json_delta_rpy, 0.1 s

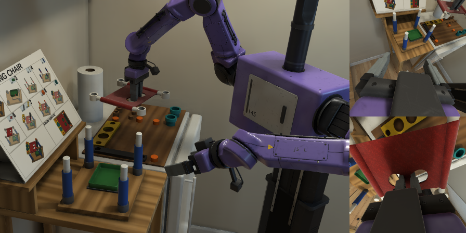R 308 -495 1081, 0 0 -100, -88 -47 0, 17. L 474 45 1140, 20 -79 -57, -97 -24 0, 94. Base. Camera 1059 784 1735, -53 -72 -44, -82 56 7

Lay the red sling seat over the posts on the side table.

{"right": {"position": {"x": 7.2, "y": 6.3, "z": 0.8}, "rotation": {"roll": -0.1, "pitch": 0.0, "yaw": 3.9}, "grip": 0.00}}
